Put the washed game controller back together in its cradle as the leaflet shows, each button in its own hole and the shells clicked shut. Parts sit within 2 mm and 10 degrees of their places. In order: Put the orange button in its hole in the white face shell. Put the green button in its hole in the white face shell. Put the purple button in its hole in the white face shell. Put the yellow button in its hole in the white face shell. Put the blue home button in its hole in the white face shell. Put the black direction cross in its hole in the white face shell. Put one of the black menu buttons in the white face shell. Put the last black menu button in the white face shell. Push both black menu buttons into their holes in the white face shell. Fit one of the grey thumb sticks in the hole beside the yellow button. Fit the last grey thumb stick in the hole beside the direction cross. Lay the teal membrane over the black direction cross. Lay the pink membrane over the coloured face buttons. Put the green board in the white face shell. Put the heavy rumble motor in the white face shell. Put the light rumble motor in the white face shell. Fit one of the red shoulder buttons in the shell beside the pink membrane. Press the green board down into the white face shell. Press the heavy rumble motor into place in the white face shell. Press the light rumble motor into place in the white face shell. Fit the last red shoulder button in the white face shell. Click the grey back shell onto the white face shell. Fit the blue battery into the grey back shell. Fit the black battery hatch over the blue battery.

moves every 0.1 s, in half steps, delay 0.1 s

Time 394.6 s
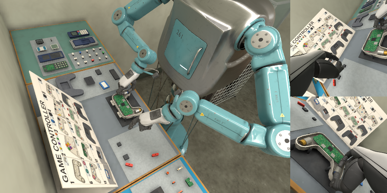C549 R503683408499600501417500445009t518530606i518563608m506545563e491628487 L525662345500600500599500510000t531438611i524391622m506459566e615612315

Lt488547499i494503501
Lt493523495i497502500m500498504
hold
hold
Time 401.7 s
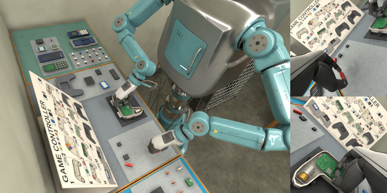C549 R500683389499600500414499449000t518536606i519557607m506543574e493629469 L539677331500600500596500528014t516474624i515433625m506456566e629608316

Ri499502501
hold
Ri499502502
Ri499503503
R503506502
R507494500
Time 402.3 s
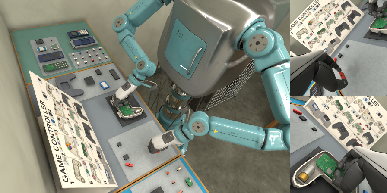C549 R500683389499600499414499449000t517536606i519557607m506543574e493629469 L539677331500600500596500528014t516474624i515433625m506456566e629608316

R519484495
R544480482
R568482473i500499499
R569492474e531510453
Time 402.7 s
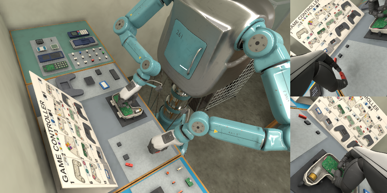C549 R507680386500600500414500449000t517536606i518559609m506543574e495629467 L538677331500600500596500528014t516474624i515433625m506456566e629608316

R556502478e527506463
R535508484
R521510492
R511508497i500499500
